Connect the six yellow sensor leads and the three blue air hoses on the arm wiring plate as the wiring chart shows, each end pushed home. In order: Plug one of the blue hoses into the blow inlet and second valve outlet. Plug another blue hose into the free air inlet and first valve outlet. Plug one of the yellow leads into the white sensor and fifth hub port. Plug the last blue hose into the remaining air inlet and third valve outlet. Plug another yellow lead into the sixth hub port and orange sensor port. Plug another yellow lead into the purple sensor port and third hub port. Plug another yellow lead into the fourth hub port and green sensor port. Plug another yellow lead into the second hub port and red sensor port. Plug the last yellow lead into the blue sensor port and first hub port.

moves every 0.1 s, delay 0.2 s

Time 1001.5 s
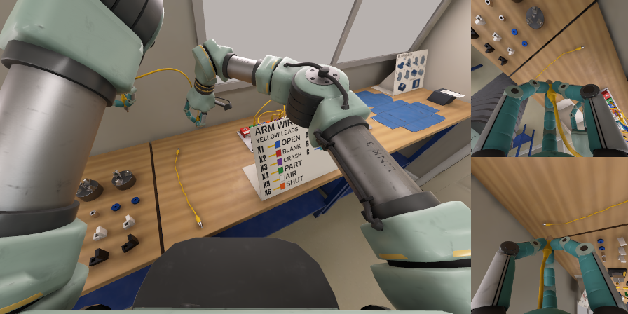C546 R465585379466591522444500417007t500486644i509505643m490505643e540535321 L421555358500600500473500596007t500513643i509495643m490495643e469501305 E500546

R502473498e497475501 L501473499t499474482e498475504
R501481498e497482501 L501480499t499474482e499481505
Lt499474482
Lt499474482
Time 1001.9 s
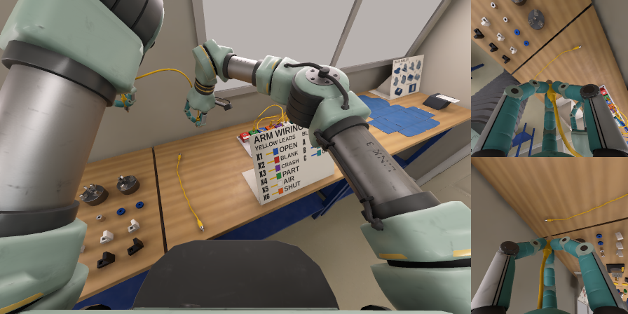C546 R465585379466591523444500417007t500486644i509505643m491505643e540534321 L421555358500600500473500596007t500513643i509495643m490495643e469500305 E500546

Lt499474482
Lt499474482
Lt499474482
Lt499474482
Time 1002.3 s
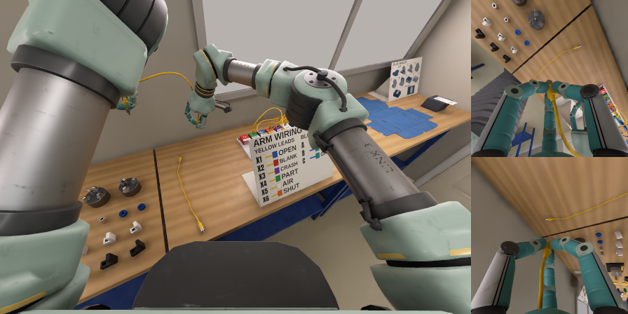C546 R465587379466592522444500417007t500486644i509505643m491505643e540535321 L421557358500600500473500596007t500513643i509495643m490495643e469501305 E500546

Lt499474482i479515483
R503497497 L502499499501499500500t499474482
R506497495499500499500 L503503503501498500500t499474482
R511497492498499497500 L505510510502497499500t499474482
R517498487496498495500 L508518519503495498500t499474482
R524498482493497493500 L510527528505493496500t499474482
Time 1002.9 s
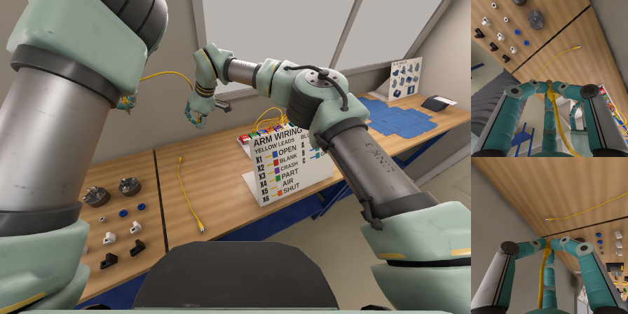C546 R466586379467592522444500417007t500486644i509505643m491505643e541535321 L421557359500600500471500596007t500513643i509495643m490495643e469502306 E500546

R531497477491496491500t500527482i474481475m527481475 L512535536506491495500t499474482
R536497474490496489500 L514541541507489494500t499474482
R538497471489495488500 L515544545508488494500t499474482
R538497472489495489500 L516544544508488494500t499474482
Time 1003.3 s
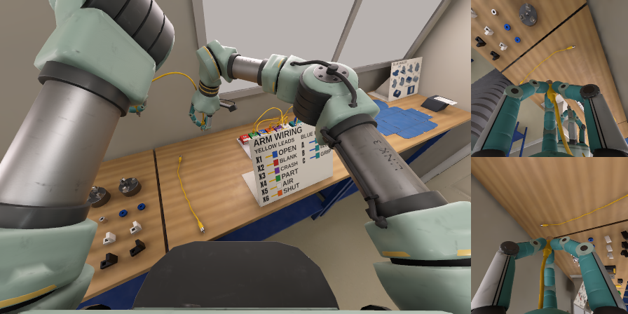C546 R473586374473595515447498415007t500486644i509505643m490505643e546531321 L424566368503600505464497593007t500513643i509495643m490495642e468510311 E500546

R535497473489496490500 L515541541507489494500t499474482
R530497477491496491500 L513535534506491495500t499474482
R523498481493497493500 L510526526505493496500t499474482
R516498487495498495500 L507517517504495497500t499474482
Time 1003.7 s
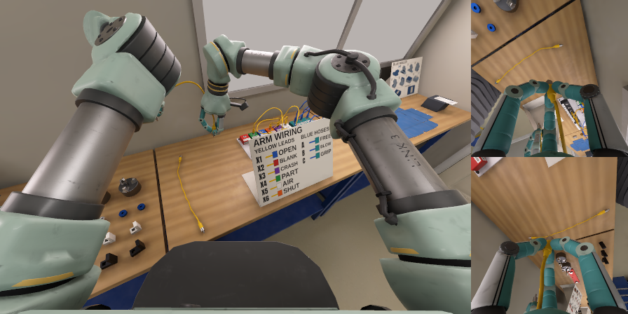C546 R484586365484599503451495413007t500486644i509505643m490505643e551527320 L428580382509599513453493588007t500513643i509495643m490495642e465522317 E500546

R509498491 L504508509t499474482
Lt499474482
Lt499474482
Lt499474482
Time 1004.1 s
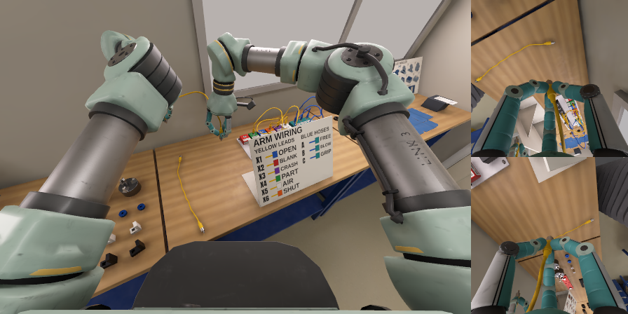C546 R489586361489599497452493412007t500486644i509505643m490505643e552526320 L431586388511598517448492585007t500513643i509495643m490495642e464526319 E500546

Lt499474482
Lt499474482
Lt499474482 B500499500
Lt499474482 B502494502
Lt499474482 B505486506
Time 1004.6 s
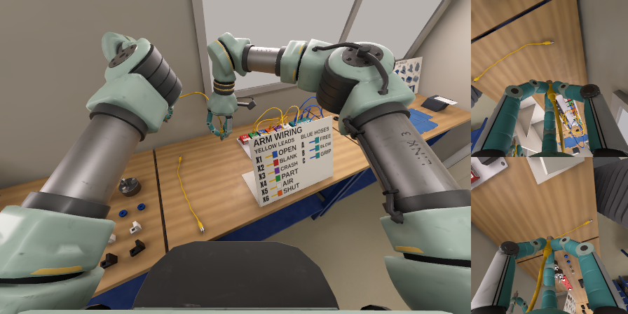C546 R490586361490599497452493412007t500486644i509505643m490505643e552526320 L431586388511598517448491585007t500513643i509495643m490495642e464526319 E500546

Lt499474482 B509477510
Lt499474482 B511469513
Lt499474481 B514461516
Lt499474481 B517454519
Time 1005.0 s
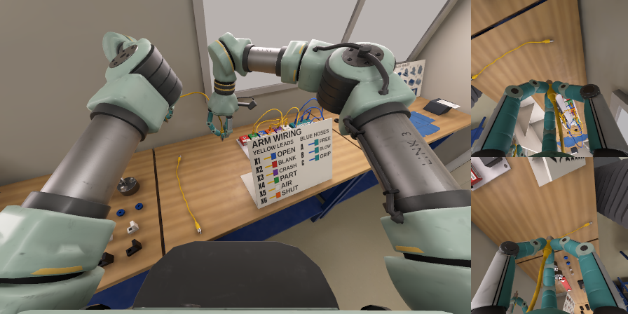C546 R491586362490599497452493412007t500486644i509505643m490505643e555526321 L432586389512598517448491585007t500513643i509495643m490495642e466526320 E500546

Lt499474482 B520448522
Lt499474482 B521443524
Rt500527481i475480476 Lt499474482 B523439526
Lt499474481 B524436528
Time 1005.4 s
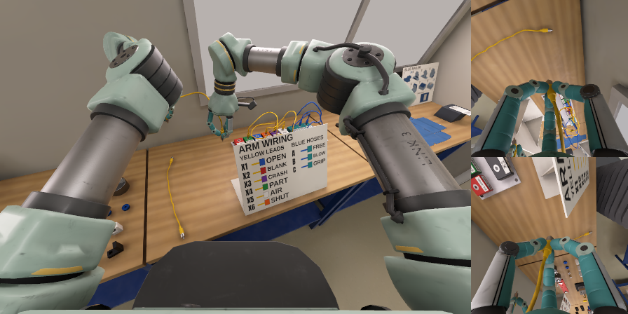C546 R490586362490599497452492412007t500486644i509505643m490505643e553526320 L431586389511598517448491585007t500513643i509495643m490495642e464526319 E500546

Lt499474481 B526433529
Lt499474481 B526431529
R502499499 Lt499474482 B526431528
Lt499474482 B525433528
